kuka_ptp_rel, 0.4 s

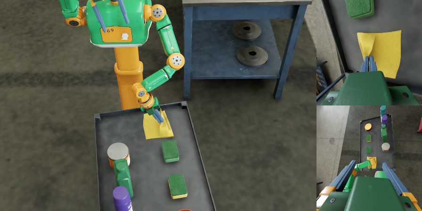R joints 162 4 -103 56 -35 94 -120, 317 37 1413, 40 31 -87, 6 -95 -31, 80. L joints 46 26 -80 84 43 -97 68, 325 185 869, -5 37 -93, 13 -92 -38, 2. Torso joints 924. Camera 1494 255 2271, -67 -4 -74, -2 100 -4

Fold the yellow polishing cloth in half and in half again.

R: PTP_REL {A1 -0.01, A2 0.05, A3 -0.01, A4 0.05, A5 -0.01, A6 -0.01, A7 -0.01}
L: PTP_REL {A1 -0.49, A2 -5.23, A3 -0.10, A4 -4.56, A5 -3.03, A6 -2.88, A7 7.80}
L: GRIP(2.8)
